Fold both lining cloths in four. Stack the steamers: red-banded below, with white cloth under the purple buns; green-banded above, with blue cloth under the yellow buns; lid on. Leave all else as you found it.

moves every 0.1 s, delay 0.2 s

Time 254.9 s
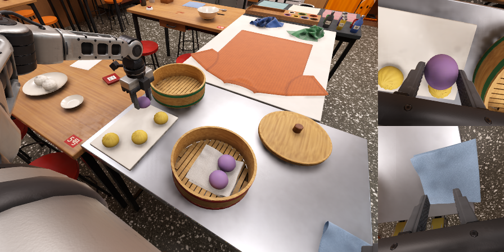C549 R594614259486599511580517442040e620535188 L456615383500600500559500581052e419535328 E532548

L526481474500499500500
L526488473499499500500
L528492471499499500500
L531494470
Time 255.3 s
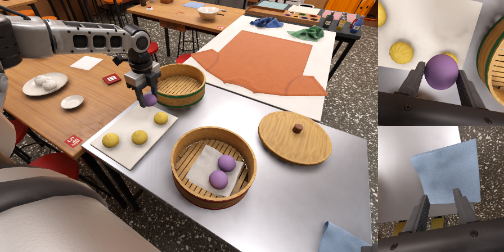C549 R594614259486599510580517442040e620535188 L466606373500600500558500582052e415531326 E532548

L533495468500499500500e507495505
L533496466
L533497466499498500500
L533499466
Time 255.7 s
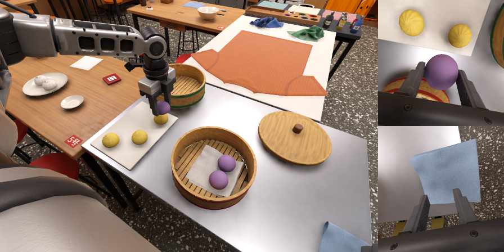C549 R594614259487599511580517442040e620535188 L479604360500600501556500583052e417530327 E532548

L532500467
L531501468500499499500
L532505468e526500510
L532509467500499500500
